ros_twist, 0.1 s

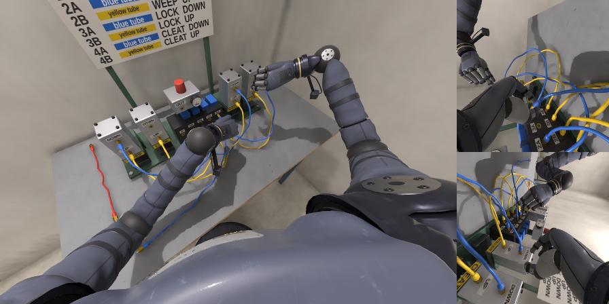R 584 -282 245, 78 37 -50, -43 90 0, 12, tips 15 28 124, 15 66 125, 7 44 75, -10 40 66, -21 39 60. L 490 -118 131, 70 5 -72, -8 100 -1, 2, tips 15 -35 124, 16 -58 125, 6 -45 62, -10 -43 56, -22 -42 51. Base. Camera 116 -21 600, 50 -16 -85, -30 -95 0

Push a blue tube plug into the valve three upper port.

right_twist: {linear: {x: 0.000, y: 0.000, z: 0.000}, angular: {x: 0.00, y: 0.00, z: 0.00}}
right_gripper: {position: 0.011}
right_thumb: {thumb_x: 0.000, thumb_y: 0.000, thumb_z: 0.000}
right_index: {index_x: 0.000, index_y: 0.000, index_z: 0.000}
right_middle: {middle_x: 0.000, middle_y: 0.000, middle_z: 0.000}
right_ring: {ring_x: 0.000, ring_y: 0.000, ring_z: 0.000}
right_little: {little_x: 0.000, little_y: 0.000, little_z: 0.000}
left_twist: {linear: {x: 0.060, y: 0.002, z: -0.026}, angular: {x: 0.01, y: 0.13, z: 0.31}}
left_gripper: {position: 0.000}
left_thumb: {thumb_x: 0.000, thumb_y: 0.000, thumb_z: 0.000}
left_index: {index_x: 0.000, index_y: 0.000, index_z: 0.000}
left_middle: {middle_x: 0.000, middle_y: 0.000, middle_z: 0.000}
left_ring: {ring_x: 0.000, ring_y: 0.000, ring_z: 0.000}
left_little: {little_x: 0.000, little_y: 0.000, little_z: 0.000}
cmd_vel: {linear: {x: 0.000, y: 0.000}, angular: {z: 0.00}}
